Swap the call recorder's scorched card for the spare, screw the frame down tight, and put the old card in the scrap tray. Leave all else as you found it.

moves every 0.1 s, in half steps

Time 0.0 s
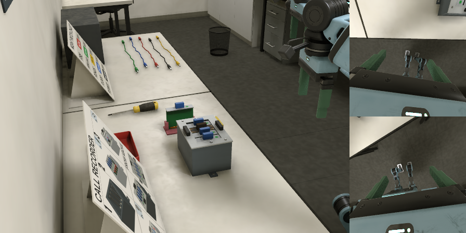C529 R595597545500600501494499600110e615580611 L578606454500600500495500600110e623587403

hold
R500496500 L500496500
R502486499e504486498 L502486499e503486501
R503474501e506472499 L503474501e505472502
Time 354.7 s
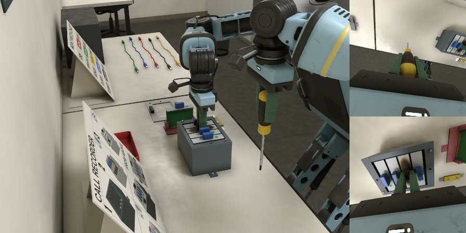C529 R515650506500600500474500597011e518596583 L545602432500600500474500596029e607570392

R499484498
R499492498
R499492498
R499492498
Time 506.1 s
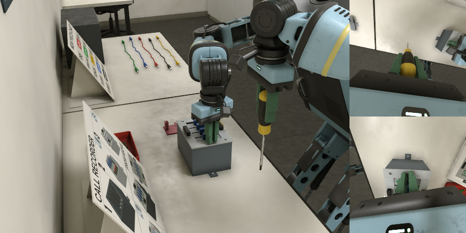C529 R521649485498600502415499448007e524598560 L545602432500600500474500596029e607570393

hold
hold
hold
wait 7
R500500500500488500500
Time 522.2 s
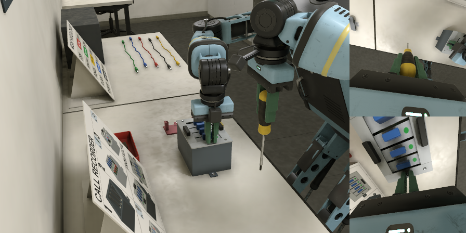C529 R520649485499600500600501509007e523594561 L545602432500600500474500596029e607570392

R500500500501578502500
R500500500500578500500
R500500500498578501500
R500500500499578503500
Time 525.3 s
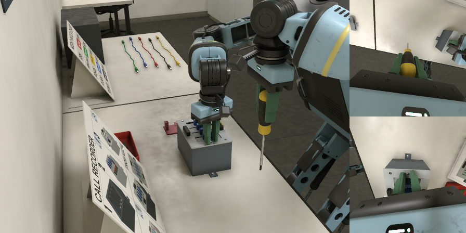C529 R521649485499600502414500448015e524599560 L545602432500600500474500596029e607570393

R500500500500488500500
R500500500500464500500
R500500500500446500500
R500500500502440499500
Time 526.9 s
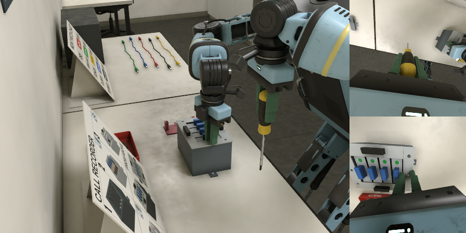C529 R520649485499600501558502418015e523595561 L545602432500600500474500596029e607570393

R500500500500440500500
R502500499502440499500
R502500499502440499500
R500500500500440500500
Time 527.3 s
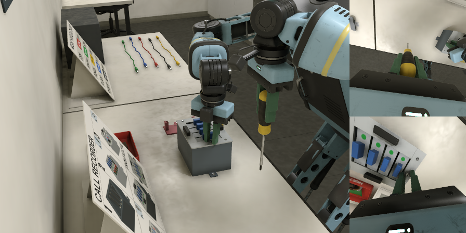C529 R520650485499600501588502452015e523594561 L545602432500600500474500596029e607570393

R500500500499438498500
R500500500499440498500
R498498501500440500500
R500498500502438499500
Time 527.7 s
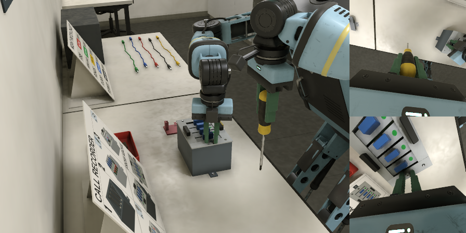C529 R520649485499600501600501497015e523594562 L545602432500600500474500596029e607570393

R500500500502440499500
R500502500500440500500
R500500500499440498500
R500500500502452499500
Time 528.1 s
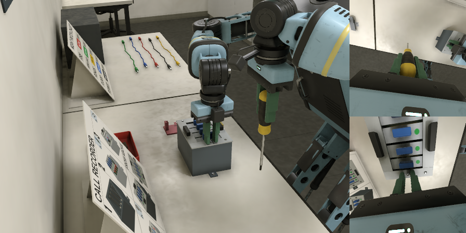C529 R520649485499600501591501542015e523593562 L545602432500600500474500596029e607570392

R500500500500476500500
hold
hold
hold
hold
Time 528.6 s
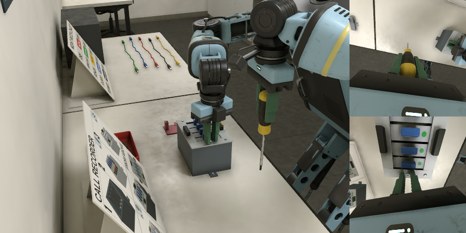C529 R520649485499600500586501552015e523593562 L545602432500600500474500596029e607570393

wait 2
R502500499500500500497
hold
R500500500500500500497
hold
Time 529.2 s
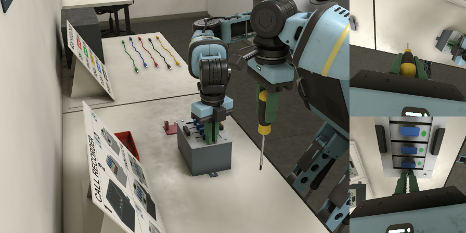C529 R520649484499600500586501552009e523593562 L545602432500600500474500596029e607570393

R500500500500500500497
hold
hold
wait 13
R500500500500514500500
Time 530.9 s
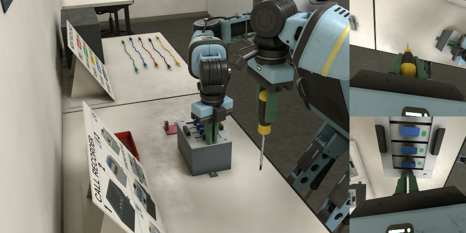C529 R520649484499600500586501552007e523593562 L545602432500600500474500596029e607570393

R500500500500546500500
R500500500500570500500
R498500501501578502500
R499500503499578503500
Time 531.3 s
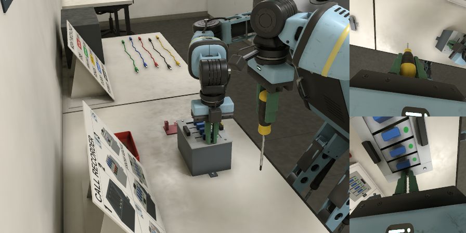C529 R520649484499600501600501509007e523594561 L545602432500600500474500596029e607570392

R498500501499578503500
R500500500498578501500
R499500498498578501500
R499500498500578500500
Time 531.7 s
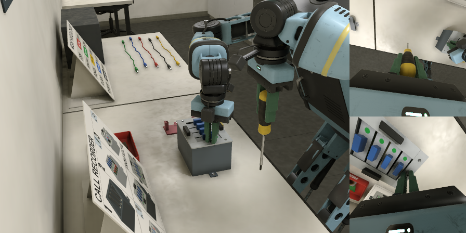C529 R520649485499600501587501451008e523595561 L545602432500600500474500596029e607570393

R500500500501580502500
R500500500499578503500
R500500500498578501500
R500500500498578501500
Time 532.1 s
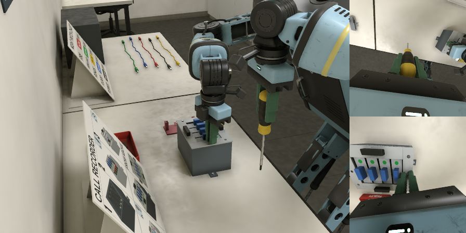C529 R520649485499600501545502410007e523596561 L545602432500600500474500596029e607570392

R500500500501578502500
R501500502501578502500
R501500502498578501500
R498500501498578501500
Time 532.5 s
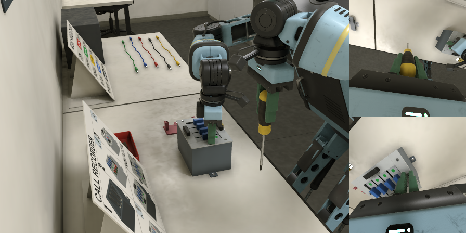C529 R521649485498600502494501400007e524597561 L545602432500600500474500596029e607570392

R498500501500578500500
R499500503500580500500
R500500500501578502500
R500500500501578502500
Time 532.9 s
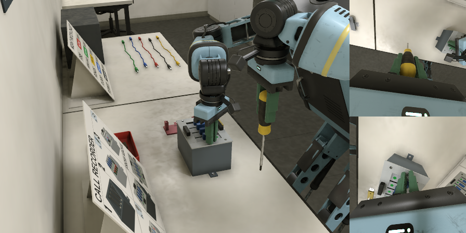C529 R521649485499600502433501426007e524598560 L545602432500600500474500596029e607570392

R500500500499564503500
R501500502500532500500
hold
R500500500500502500500
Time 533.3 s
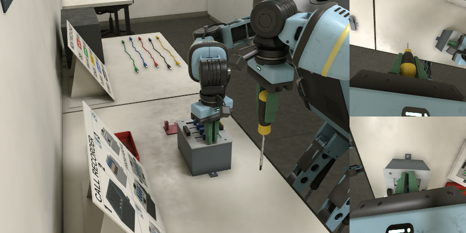C529 R521649485499600502415500448007e524599560 L545602432500600500474500596029e607570392

hold
hold
R500500500500500500508
hold
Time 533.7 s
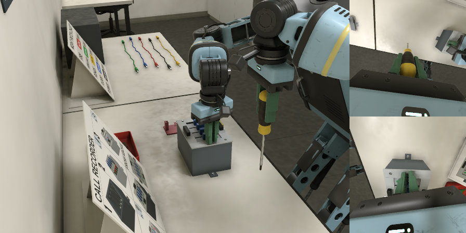C529 R521649485499600502414500449007e524599560 L545602432500600500474500596029e607570393

hold
hold
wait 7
R500500500500488500500
R500500500500464500500
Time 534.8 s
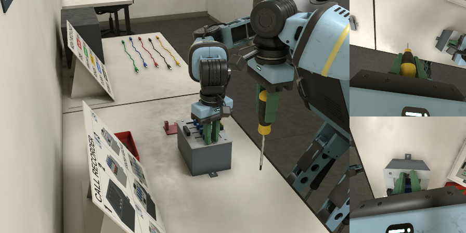C529 R521649485499600502415500448015e524599560 L545602432500600500474500596029e607570393

R500500500502446499500
R501500502502440499500
R500500500500438500500
R500500500499440498500
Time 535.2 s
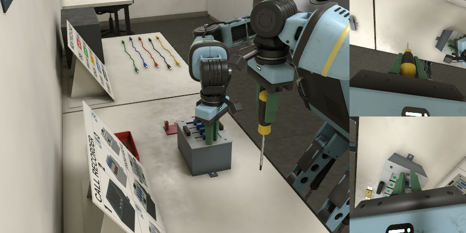C529 R521649485498600502443500418015e524598561 L545602432500600500474500596029e607570392

R500500500501440497500
R498500501502440499500
R500500500500440500500
R500500500500440500500
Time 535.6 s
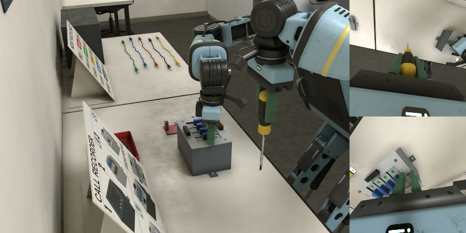C529 R521649485499600501491501400015e524597561 L545602432500600500474500596029e607570392

R500500500500440500500
R502500499500440500500
R500500500502438499500
R500500500501440497500
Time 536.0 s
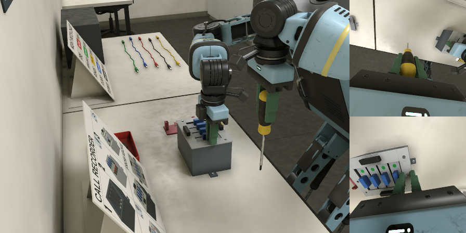C529 R520650485498600501537502407015e524596561 L545602432500600500474500596029e607570393

R500500500499440498500
R500500500500440500500
R500500500500440500500
R502500499502438499500
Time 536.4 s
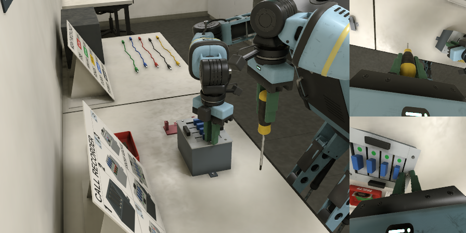C529 R520650485499600501574502433015e523595561 L545602432500600500474500596029e607570393

R500500500502440499500
R500500500499440498500
R500500500499440498500
R500500500500440500500
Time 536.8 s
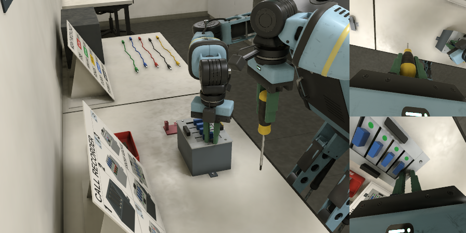C529 R520650485499600501596501474015e523594561 L545602432500600500474500596029e607570392

R499498498500440500500
R500498500502438499500
R500500500502438499500
R500500500500440500500
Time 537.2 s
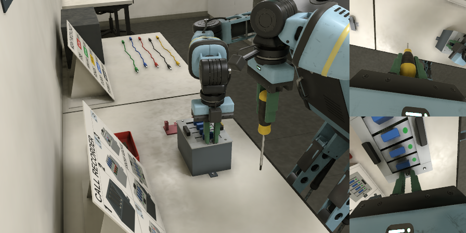C529 R520649485499600501599501515015e523593561 L545602432500600500474500596029e607570392

R500500500500440500500
R500500500502452499500
R502500499501476497500
hold
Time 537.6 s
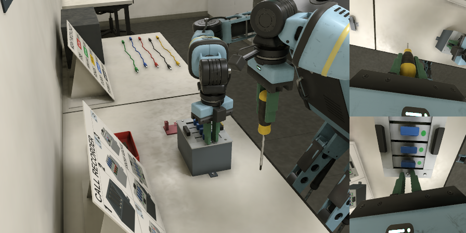C529 R520649484500600501586500552015e523593561 L545602432500600500474500596029e607570393

hold
hold
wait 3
R500500500500500500497
hold
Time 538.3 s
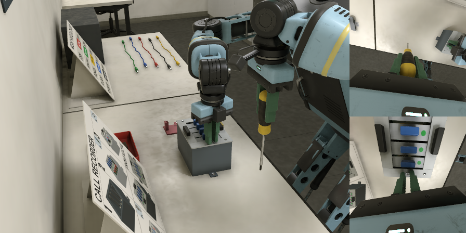C529 R520649484500600501586500551012e523593561 L545602432500600500474500596029e607570392

R500500500500500500497
hold
R501500502500500500497
hold
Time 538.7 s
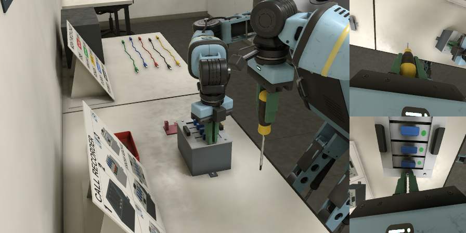C529 R520649484500600501586500552007e523593561 L545602432500600500474500596029e607570392

hold
R500500500
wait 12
R500500500499512503500
R500500500499536503500
R500500500500556500500
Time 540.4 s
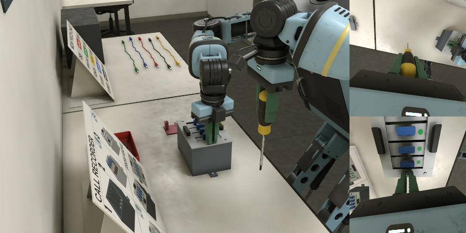C529 R520649484499600501592501540007e523593561 L545602432500600500474500596029e607570393

R500500500500562500500
R500500500498562501500
R500500500498562501500
R500500500500562500500
